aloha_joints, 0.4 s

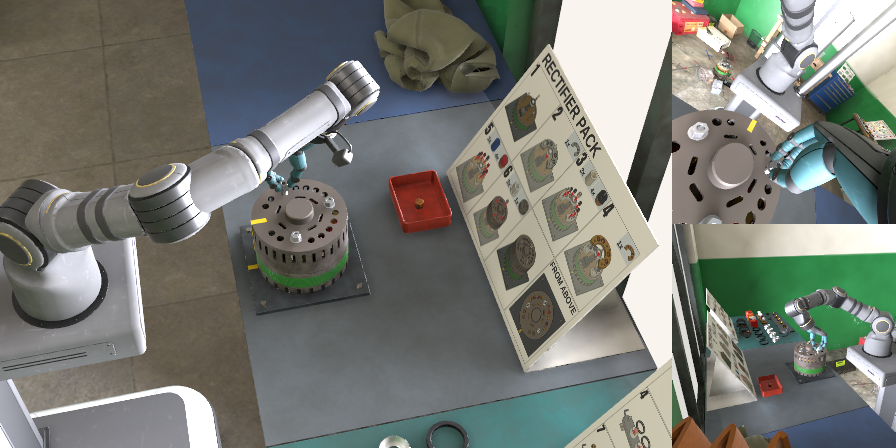R joints 38 61 80 74 -30 113 -125, 433 47 144, 0 0 -100, -96 27 0, 5, tips 12 31 104, 21 49 105, 5 47 104. Torso joints 495. Base. Camera 315 -1001 1279, 12 64 -76, 98 -21 -2
[0.663, 1.070, 1.404, 1.289, -0.528, 1.972, -2.185, 0.06, 0.012, 0.031, 0.104, 0.021, 0.049, 0.105, 0.005, 0.047, 0.104, 0.495, 0.000, 0.000, 0.000]

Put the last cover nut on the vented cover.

[0.654, 1.033, 1.344, 1.298, -0.490, 1.943, -2.220, 0.00, 0.015, 0.045, 0.099, 0.018, 0.039, 0.101, 0.005, 0.043, 0.102, 0.494, 0.000, 0.000, 0.000]
